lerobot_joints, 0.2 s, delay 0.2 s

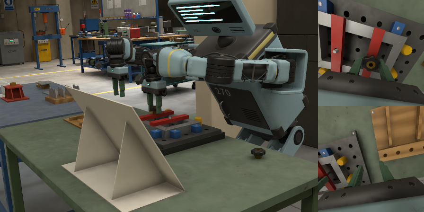R joints 133 48 -83 96 98 -103 49, 538 -270 146, 0 0 -100, 1 -100 0, 46. L joints 131 5 -86 84 96 -95 82, 498 -46 103, 0 0 -100, 4 -100 0, 44. Torso joints 304. Base. Camera 1335 1242 465, -54 -81 -22, -83 56 -5
{"right_j1.pos": 132.6, "right_j2.pos": 47.8, "right_j3.pos": -82.6, "right_j4.pos": 96.3, "right_j5.pos": 97.7, "right_j6.pos": -103.2, "right_j7.pos": 49.4, "right_grip.pos": 42, "left_j1.pos": 130.5, "left_j2.pos": 4.6, "left_j3.pos": -86.1, "left_j4.pos": 83.5, "left_j5.pos": 96.4, "left_j6.pos": -95.2, "left_j7.pos": 81.9, "left_grip.pos": 40, "t1.pos": 304.1, "forward.pos": 0.0, "left.pos": 0.0, "turn_left.pos": 0.0}

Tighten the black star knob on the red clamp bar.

{"right_j1.pos": 132.3, "right_j2.pos": 47.8, "right_j3.pos": -82.7, "right_j4.pos": 96.5, "right_j5.pos": 97.6, "right_j6.pos": -103.0, "right_j7.pos": 49.4, "right_grip.pos": 42, "left_j1.pos": 128.9, "left_j2.pos": 4.6, "left_j3.pos": -84.3, "left_j4.pos": 83.5, "left_j5.pos": 95.1, "left_j6.pos": -96.6, "left_j7.pos": 32.4, "left_grip.pos": 31, "t1.pos": 305.9, "forward.pos": 0.0, "left.pos": 0.0, "turn_left.pos": 0.0}
